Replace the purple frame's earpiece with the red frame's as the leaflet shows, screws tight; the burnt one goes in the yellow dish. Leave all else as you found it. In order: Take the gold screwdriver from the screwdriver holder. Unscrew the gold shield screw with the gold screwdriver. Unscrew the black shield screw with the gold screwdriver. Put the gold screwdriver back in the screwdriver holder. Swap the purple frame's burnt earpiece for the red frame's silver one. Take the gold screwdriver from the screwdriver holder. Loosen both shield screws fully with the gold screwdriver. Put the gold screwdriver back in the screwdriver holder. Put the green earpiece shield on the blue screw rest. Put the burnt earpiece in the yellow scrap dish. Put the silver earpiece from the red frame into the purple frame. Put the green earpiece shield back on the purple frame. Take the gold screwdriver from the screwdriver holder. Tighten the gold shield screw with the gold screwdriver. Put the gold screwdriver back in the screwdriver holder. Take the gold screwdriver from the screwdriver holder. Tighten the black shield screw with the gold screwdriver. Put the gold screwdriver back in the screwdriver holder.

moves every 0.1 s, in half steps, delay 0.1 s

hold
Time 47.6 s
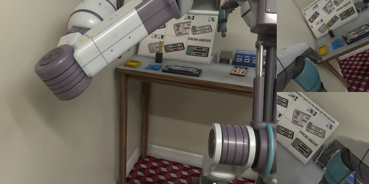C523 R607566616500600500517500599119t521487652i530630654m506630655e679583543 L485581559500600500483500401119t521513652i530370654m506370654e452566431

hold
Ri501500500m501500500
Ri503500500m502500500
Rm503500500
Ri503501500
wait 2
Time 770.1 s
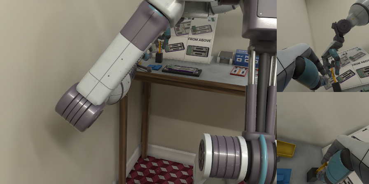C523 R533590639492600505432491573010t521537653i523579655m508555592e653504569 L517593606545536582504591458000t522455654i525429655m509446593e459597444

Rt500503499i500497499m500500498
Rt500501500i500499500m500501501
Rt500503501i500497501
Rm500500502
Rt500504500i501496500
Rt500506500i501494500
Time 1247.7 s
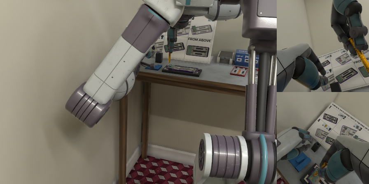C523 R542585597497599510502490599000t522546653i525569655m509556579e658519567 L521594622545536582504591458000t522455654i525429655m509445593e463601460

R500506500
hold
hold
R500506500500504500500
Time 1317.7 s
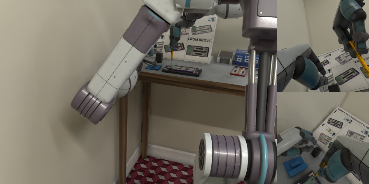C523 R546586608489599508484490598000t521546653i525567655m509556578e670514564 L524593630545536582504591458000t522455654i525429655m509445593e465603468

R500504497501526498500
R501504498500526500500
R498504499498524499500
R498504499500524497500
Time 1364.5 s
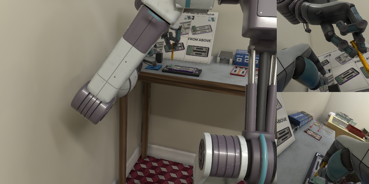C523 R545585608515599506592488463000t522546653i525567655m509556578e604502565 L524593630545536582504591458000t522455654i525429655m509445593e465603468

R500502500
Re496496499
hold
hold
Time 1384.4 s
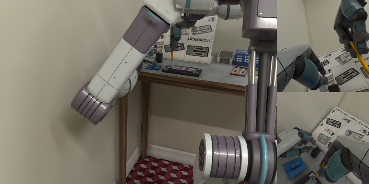C523 R546586608486599510487489598000t521546653i525567655m509556578e671515564 L524593630545536582504591458000t522455654i525429655m509445593e465603468

R498508499500520497500
R498506499500516500500
R501506498500514500500
R501506498500510500500
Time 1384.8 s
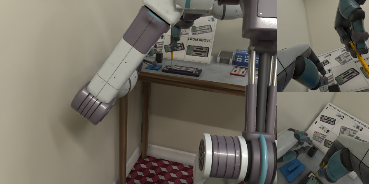C523 R546586608488599511500489599000t521546653i525567655m509556578e667516565 L524593630545536582504591458000t522455654i525429655m509445593e465604468

R500506500
R499506502500502497500
hold
hold
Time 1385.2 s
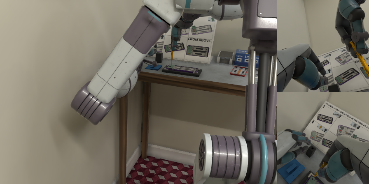C523 R546586608489599512505489599000t521546653i525567655m509556578e665517566 L524593630545536582504591458000t522455654i525429655m509445593e465603468

R500506500500504500500
R500508500500508500500
R497508500500510500500
R497506500500514500500
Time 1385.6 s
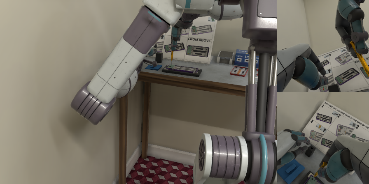C523 R546586608489599512508488599000t521546653i525567655m509556578e664517566 L524593630545536582504591458000t522455654i525429655m509445593e465603468

R497506500498518499500
R499506502498520499500
R498506499500522500500
R500506497500522500500
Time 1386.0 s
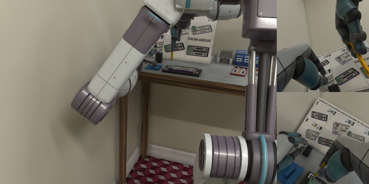C523 R546586608491599513520489597000t521546653i525567655m509556578e660518567 L524593630545536582504591458000t522455654i525429655m509445593e465603468

R498506499500520497500
R499506502500520497500
R500506500500522500500t504518494
R498506499500522500500
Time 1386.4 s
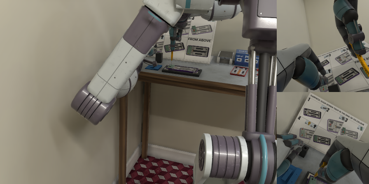C523 R546586608493599515534489593000t521546653i525567655m509556578e655520567 L524593630545536582504591458000t522455654i525429655m509445593e465604468

R498506499498520499500e468488504
R500508500500520497500e467470506
R499508502501520498500e467478506
R498508499500522500500e468484504
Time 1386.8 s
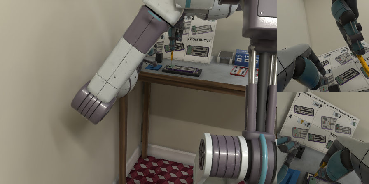C523 R546586608495599516548489587000t522546653i525567655m509556578e649518568 L524593630545536582504591458000t522455654i525429655m509445593e465603468

R498508499498522499500
R499506502498520499500e474522499
R499508502498520499500
R499506502500520500500
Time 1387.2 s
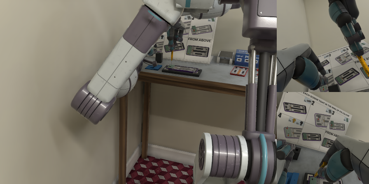C523 R546586608497599516561489578000t522546653i525567655m509556578e643517569 L524593630545536582504591458000t522455654i525429655m509445593e465603468

R497508500500522500500
R497508500500522497500
R498508499500520497500
R498508499500520500500
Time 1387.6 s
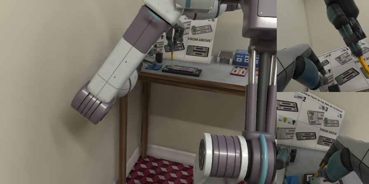C523 R546586608501599516574489567000t522546653i525567655m509556578e637521568 L524593630545536582504591458000t522455654i525429655m509445593e465603468

R500508500500520500500
R502508501498518499500e478500500
R500506500498512499500
R499506502498508499500e487488501
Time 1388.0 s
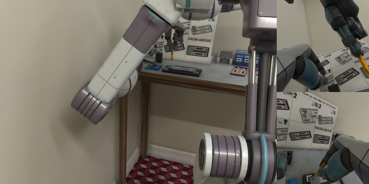C523 R546586607502599516581489557000t522546653i525567655m509556578e634522568 L524593630545536582504591458000t522455654i525429655m509445593e465603468

R500506500500506500500
hold
hold
hold
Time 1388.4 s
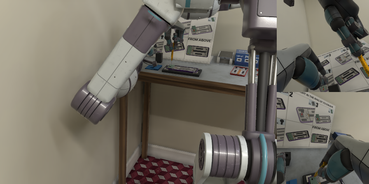C523 R546586607503599516584489553000t522546653i525567655m509556578e632520568 L524593630545536582504591458000t522455654i525429655m509445593e465603468

R499508502498502499500e494494501
R499508502498506499500e487488501
R497506500500512500500e482484502
R499506502500516500500e479482502
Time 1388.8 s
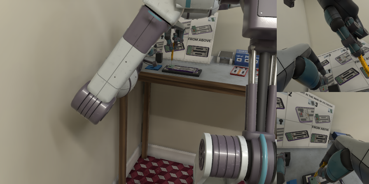C523 R546586607504599516585489551000t522546653i525567655m509556578e630518569 L524593630545536582504591458000t522455654i525429655m509445593e465603468

R499508502498518499500e476480500
R496506502498520499500e471478499
R496506502500520500500e471478499
R499508502500520500500e474480499
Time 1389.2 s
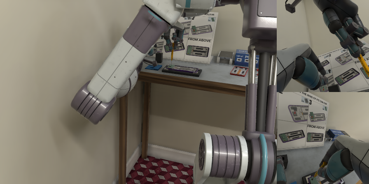C523 R546586608506599515591489540000t522546653i525567655m509556578e626514569 L524593630545536582504591458000t522455654i525429655m509445593e465603468

R499508502498520499500e474482499
R500508500497522500500e473484496
R500506500497522500500e475486497
R497506500500520500500e475486497
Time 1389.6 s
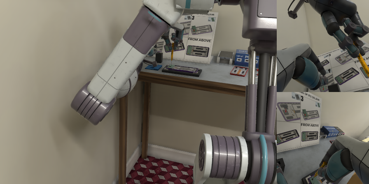C523 R546586607508599514596489526000t522546653i525567655m509556578e621509568 L524594630545536582504591458000t522455654i525429655m509445593e465603468

R497506500500520500500e475492497
R499506502498520499500e476490496
R499508502498520499500e476490496
R499508502500520500500e478494497
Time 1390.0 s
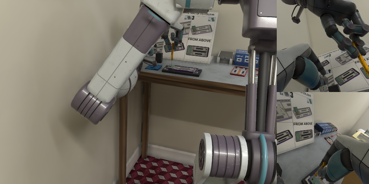C523 R545586607510599513599488511000t522546653i525567655m509556578e616506568 L524593630545536582504591458000t522455654i525429655m509445593e465603468

R499508502500520500500e481494496
R499508502499520502500e479496495
R499506502497522500500e479496495
R499508502498522499500
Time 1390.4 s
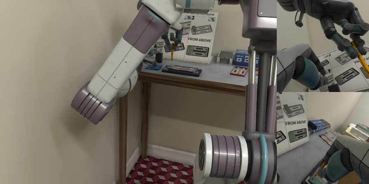C523 R545586607512599512599489496000t522546653i525567655m509556578e612504567 L524593630545536582504591458000t522455654i525429655m509445593e465603468

R499508502500520500500e481500496
R499506502500520500500e481494496
R499506502500520500500e483496496
R499506502499520502500e485500497
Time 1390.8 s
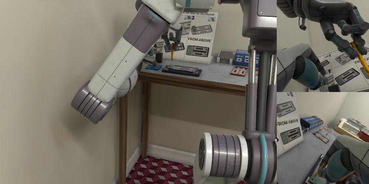C523 R545586608514599509597488480000t522546653i525567655m509556578e608503566 L524593630545536582504591458000t522455654i525429655m509445593e465603468

R499506502499518502500
R500506500498516499500e485500497
R498506499498514499500
R497506500500510500500
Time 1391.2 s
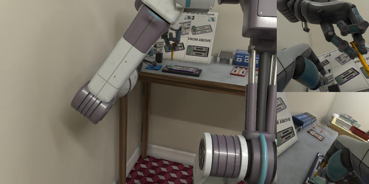C523 R545586607515599507594488468000t522546653i525567655m509556578e605502565 L524593630545536582504591458000t522455654i525429655m509445593e465603468

hold
hold
hold
hold
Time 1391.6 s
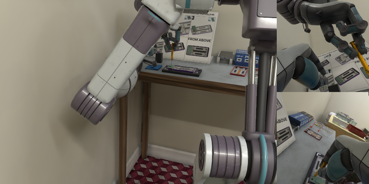C523 R545586607515599507592488463000t522546653i525567655m509556578e604503565 L524593630545536582504591458000t522455654i525429655m509445593e465603468

R500502500e498494499
R502496501
R503496502498492503500
R505498503495484504500e518500505
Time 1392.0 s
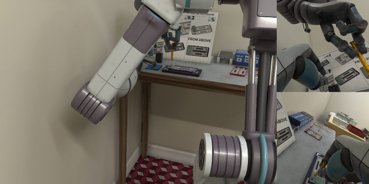C523 R545585607515599507593488464000t522546653i525567655m509556578e605501565 L524593630545536582504591458000t522455654i525429655m509445593e465603468

R504496505495474504500e524506507
R502498504496464502500e531510507
R502498501499454502500e538512509
R502500501500444500500e548518509
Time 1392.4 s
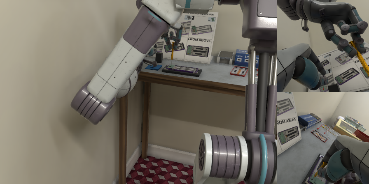C523 R546585608512599506598490482000t522546653i525567655m509556578e609502566 L524593630545536582504591458000t522455654i525429655m509445593e465603468

R500500500500434500500e559526510
R500500500502426501500e572536512
R503500500502424501500e581538510
R503498500502422501500e587542505
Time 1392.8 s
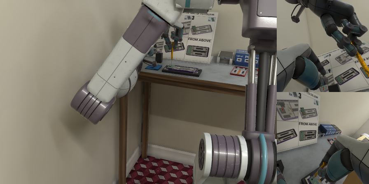C523 R545585609507599510593490536000t522546653i525567655m509556578e625510569 L524594630545536582504591458000t522455654i525429655m509445593e465603468

R500500500502422501500e590544500
R500502500500422503500e593530499
R503502500500422503500
R504500498502422504500
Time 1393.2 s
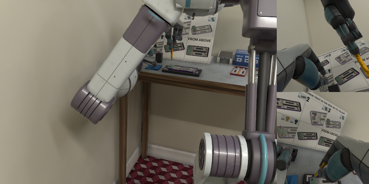C523 R545584609501599512564490576000t522546653i525567655m509556578e640515569 L524594630545536582504591458000t522455654i525429655m509445593e465603468

R504498498502422504500e600472489
R507502497501422506500e605490483
R506500502500422507500e608504478
R506502502500422507500
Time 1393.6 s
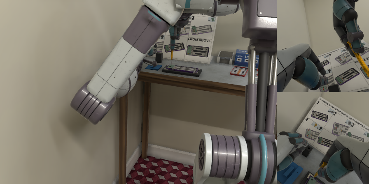C523 R546584608493599512512489599000t522546653i525567655m509556578e659510567 L524593630545536582504591458000t522455654i525429655m509445593e465603468

R506502502498422506500
R505498503498422506500
R502500504498428506500
R502500504497438505500
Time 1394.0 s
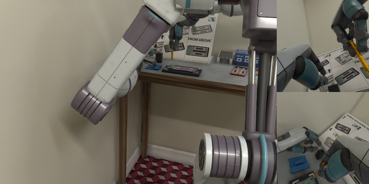C523 R546585608487599505456490589000t522546653i525567655m509556578e677507563 L524593630545536582504591458000t522455654i525429655m509445593e465603468

R500500503498450503500
R499498504498458503500e496450499
R499498504498468503500
R499496504498480503500
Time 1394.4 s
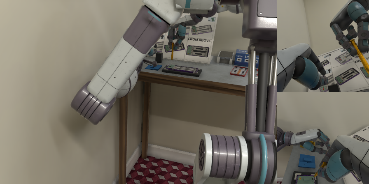C523 R546585608485599499425490565000t522546653i525567655m509556578e679498562 L524593630545536582504591458000t522455654i525429655m509445593e465603468

R500502503
R500502503499502502500
R502504501499508502500
R500504500500508500500e500502500
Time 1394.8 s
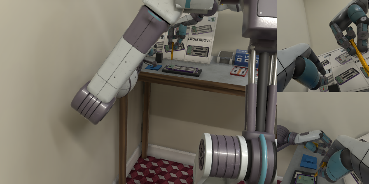C523 R546585609484599497420489559000t522546653i525567655m509556578e679495562 L524594630545536582504591458000t522455654i525429655m509445593e465603468

R500500500500506500500
hold
hold
hold
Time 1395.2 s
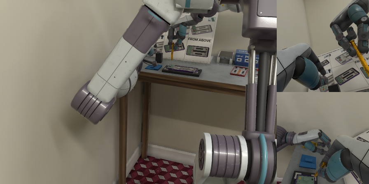C523 R546585609484599497422489562000t522546653i525567655m509556578e679496562 L524593630545536582504591458000t522455654i525429655m509445593e465603468

R500502500
R498504499
R498504499
R500504500
R500506500
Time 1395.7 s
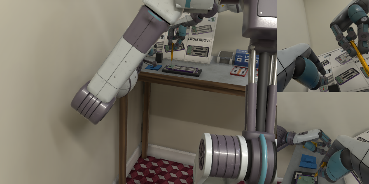C523 R546585609484599497422489562000t522546653i525567655m509556578e679496562 L524593630545536582504591458000t522455654i525429655m509445593e465603468

R502508501
hold
hold
R500506500
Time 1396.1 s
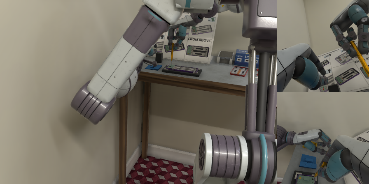C523 R546586609483599497422489562000t522546653i525567655m509556578e679497562 L524593630545536582504591458000t522455654i525429655m509445593e465603468

hold
hold
R500506500500502500500
R500506500500506500500
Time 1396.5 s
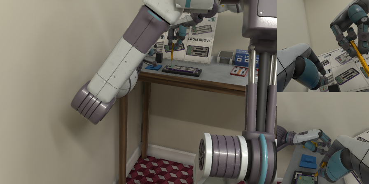C523 R546586609483599497423489563000t522546653i525567655m509556578e679497562 L524593630545536582504591458000t522455654i525429655m509445593e465603468

R501506498500512500500
R500506497500516500500
R500506500501518498500
R500506500501520498500
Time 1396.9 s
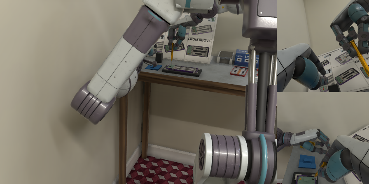C523 R546586609483599499429489569000t522546653i525567655m509556578e680500562 L524593630545536582504591458000t522455654i525429655m509445593e465603468

R498506499500520500500
R498506499500520500500
R500506500500520500500
R500506497500522500500
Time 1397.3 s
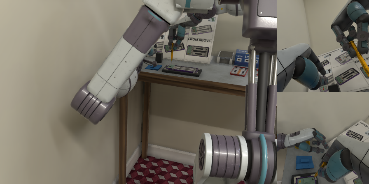C523 R546586609483599502440488579000t522546653i525567655m509556578e680505561 L524593630545536582504591458000t522455654i525429655m509445593e465603468

R500506497500522500500
R498506499501520498500
R498506499501520498500e487508505
R498506499500520500500
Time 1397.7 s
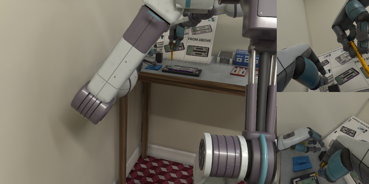C523 R546586608483599504453488587000t522546653i525567655m509556578e679509562 L524593630545536582504591458000t522455654i525429655m509445593e465603468

R500508500498522499500
R500508500500522497500
R500506500501520498500
R498506499500520500500
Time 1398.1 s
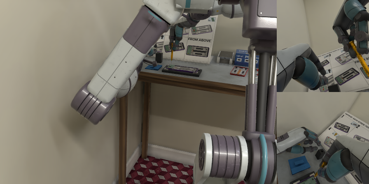C523 R546586608484599506467489594000t522546653i525567655m509556578e676510563 L524593630545536582504591458000t522455654i525429655m509445593e465603468

R498508499500520500500
R500508497500520497500
R500506497500522497500
R498506499500522500500
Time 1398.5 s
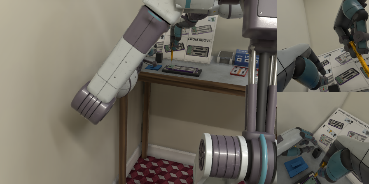C523 R546586608486599508481489598000t522546653i525567655m509556578e673512564 L524593630545536582504591458000t522455654i525429655m509445593e465603468

R498506499500520500500
R500506500500520497500
R498506499500520497500
R498506499501518498500
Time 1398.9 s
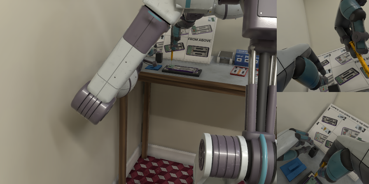C523 R546586608487599510496489599000t522546653i525567655m509556578e669514565 L524593630545536582504591458000t522455654i525429655m509445593e465603468

R500506500500514500500
R500506500500510500500
hold
hold
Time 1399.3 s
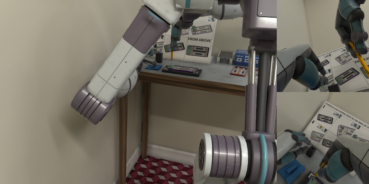C523 R546586608488599512505489599000t522546653i525567655m509556578e666515566 L524593630545536582504591458000t522455654i525429655m509445593e465603468

hold
hold
R500506500498504499500
R500506500498508499500
R498508499500510500500
